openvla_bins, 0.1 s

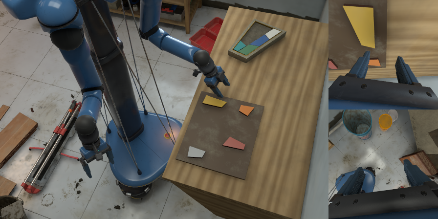R -257 231 1450, 13 78 61, -78 46 -42, 94. L 285 -97 1750, 53 58 61, 51 -80 32, 62. Base. Camera 1511, -8 -55 -83

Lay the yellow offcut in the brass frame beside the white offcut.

128 128 128 128 128 128 255 120 135 129 120 124 122 168 128 128 128
